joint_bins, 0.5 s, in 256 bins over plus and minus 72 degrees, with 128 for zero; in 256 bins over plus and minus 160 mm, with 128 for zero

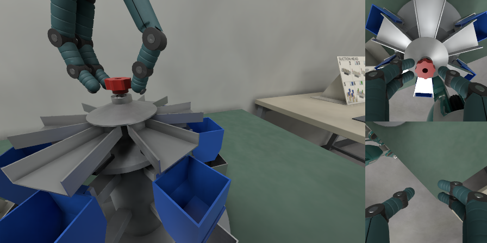R joints 84 116 -51 121 120 -99 69, 297 -406 388, 0 0 -100, 79 -61 0, 38, tips 0 -28 146, 12 27 147, -12 27 147. L joints 104 37 -68 104 -81 96 -29, 384 -2 290, 0 3 -100, -49 -87 -3, 38, tips 0 28 145, 12 -26 146, -12 -27 146. Torso joints 472. Base. Head -18 26. Camera 195 -28 314, 86 -28 -44, -31 -95 0

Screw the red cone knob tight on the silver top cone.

128 128 128 128 128 128 128 77 128 128 128 128 128 128 128 128 128 133 131 121 127 135 121 232 77 128 128 128 128 128 128 128 128 128 127 128 128 128 128 128
